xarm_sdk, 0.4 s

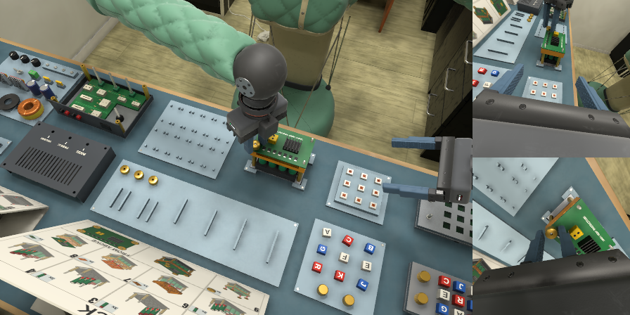R 753 102 95, 0 0 -100, -85 53 0, 27. L 727 373 137, 0 -91 -41, -100 0 0, 96. Base. Camera 1134 222 698, -47 -21 -86, -38 93 -1
right.set_servo_cartesian([753.0, 102.4, 95.3, 179.8, 0.0, -122.3])
right.set_gripper_position(207)
left.set_servo_cartesian([727.5, 372.9, 136.7, -179.6, -66.1, -90.2])
left.set_gripper_position(745)
base.move(0.0, 0.0, 0.0)

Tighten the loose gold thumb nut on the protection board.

right.set_servo_cartesian([753.1, 102.3, 95.6, 179.8, 0.0, -122.3])
right.set_gripper_position(104)
left.set_servo_cartesian([727.6, 372.8, 136.6, -179.6, -66.1, -90.2])
base.move(0.0, 0.1, 0.0)
